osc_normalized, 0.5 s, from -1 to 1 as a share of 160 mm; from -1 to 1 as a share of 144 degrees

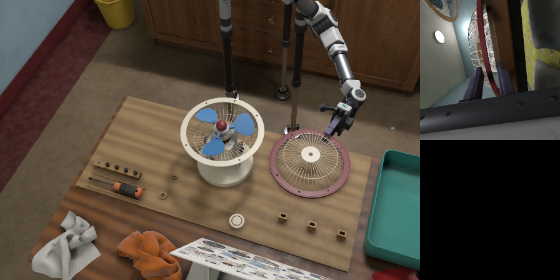R 741 151 14, 77 -61 15, 12 -9 -99, 24. Base. Camera 1592 -174 1297, -56 -5 -83, 4 100 -8

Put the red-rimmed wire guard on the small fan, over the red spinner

[0.002, -0.003, 0.000, 0.000, 0.000, 0.000, 1.00, 0.000, 0.000, 0.000]
